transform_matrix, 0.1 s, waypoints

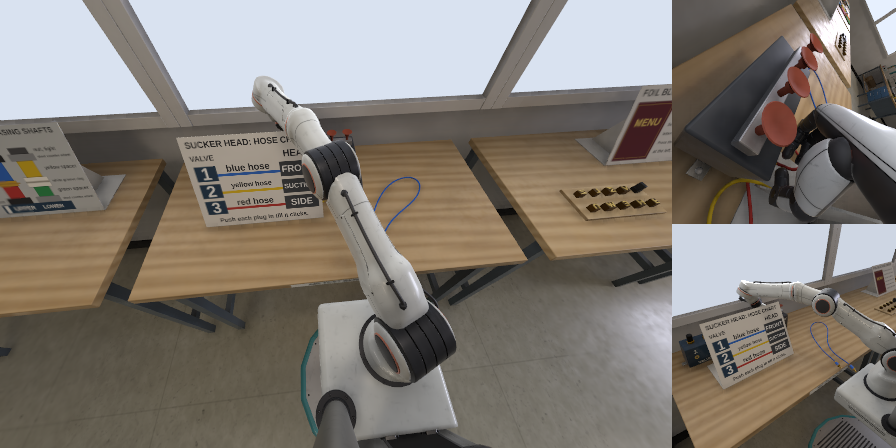R 679 201 901, -25 17 -95, -9 -98 -15, 6, tips 25 47 155, 25 87 157, 9 61 106, -14 57 94, -30 56 85. Base. Camera 13 151 1518, 56 -5 -83, -10 -100 0
matrix: 0.963 -0.088 -0.254 0.679 -0.045 -0.985 0.168 0.201 -0.265 -0.150 -0.953 0.901; gripper: 0.006; thumb: 0.025 0.047 0.155; index: 0.025 0.087 0.157; middle: 0.009 0.061 0.106; ring: -0.014 0.057 0.094; little: -0.030 0.056 0.085
base: 0.000 0.000 0.000

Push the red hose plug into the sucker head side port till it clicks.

matrix: 0.963 -0.087 -0.254 0.681 -0.045 -0.985 0.169 0.200 -0.265 -0.151 -0.952 0.897; ring: -0.014 0.058 0.094; little: -0.029 0.055 0.085
